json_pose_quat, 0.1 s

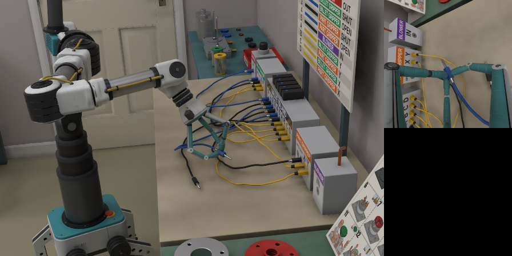R 342 -669 86, 36 -49 -79, -47 63 -61, 9, tips 0 -7 163, 12 6 168, -11 3 167. Base. Camera -253 -1905 877, 33 83 -45, 91 -40 -6
{"arm": {"position": [0.342, -0.669, 0.086], "rotation": [0.100, -0.297, 0.899, -0.308], "gripper": 0.009, "thumb": [0.000, -0.007, 0.163], "index": [0.012, 0.006, 0.168], "middle": [-0.011, 0.003, 0.167]}, "base": [0.000, 0.000, 0.000]}

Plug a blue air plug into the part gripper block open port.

{"arm": {"position": [0.372, -0.665, 0.084], "rotation": [0.131, -0.376, 0.868, -0.298], "gripper": 0.000, "thumb": [0.000, -0.006, 0.162], "index": [0.004, 0.002, 0.163], "middle": [-0.004, 0.001, 0.164]}}
